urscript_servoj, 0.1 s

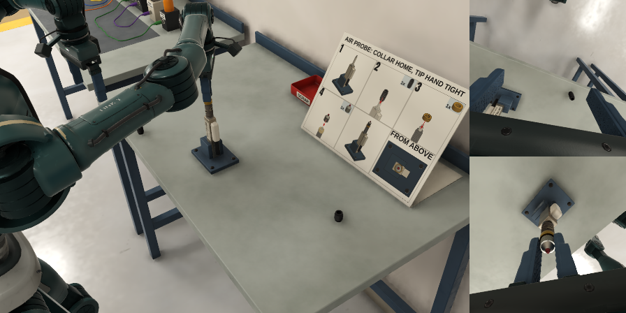R joints 95 0 -95 47 -83 90 91, 578 -2 210, 0 0 -100, -69 -72 0, 18. L joints 104 41 -83 125 109 -97 85, 330 124 290, 0 0 -100, 0 100 0, 110. Torso joints 467. Base. Camera -33 -880 850, 48 62 -62, 75 -66 -7
servoj([1.6579, -0.0043, -1.6578, 0.8185, -1.4443, 1.5670, 1.5797]) # right
rq_move(214) # right
servoj([1.8228, 0.7217, -1.4493, 2.1818, 1.8939, -1.6942, 1.4919]) # left
rq_move(0) # left
set_torso([0.467])
set_base([0.000, 0.000, 0.0000])

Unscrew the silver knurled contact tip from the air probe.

servoj([1.6542, -0.0054, -1.6451, 0.8163, -1.4564, 1.5752, 1.1039]) # right
rq_move(255) # right
